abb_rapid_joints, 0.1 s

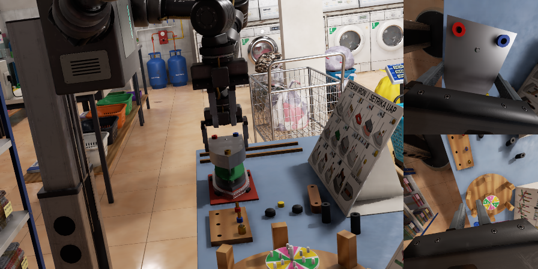R joints 124 65 -124 136 -79 8 -111, 360 -401 329, -1 -1 -100, 100 -1 -1, 25. L joints 84 0 -117 109 -66 -14 106, 372 35 132, 0 0 -100, 100 -2 0, 108. Torso joints 881. Base. Camera 329 -1345 582, -2 96 -28, 99 -2 -12
T_ROB_R: MoveAbsJ [124.4,64.8,-123.7,136.4,-79.2,8.3,-111.4], vmax, fine, tool0;
T_ROB_R: g_MoveTo 24.8;
T_ROB_L: MoveAbsJ [84.5,0.2,-117.0,109.0,-66.0,-13.6,105.9], vmax, fine, tool0;
T_ROB_L: g_MoveTo 108.5;
Set_torso [880.8];
Set_base [0.0,0.0,0.0];

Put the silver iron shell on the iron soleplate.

T_ROB_L: MoveAbsJ [83.8,0.0,-117.4,108.4,-65.8,-14.1,105.5], vmax, fine, tool0;
T_ROB_L: g_MoveTo 96.8;
Set_base [0.1,0.0,0.0];
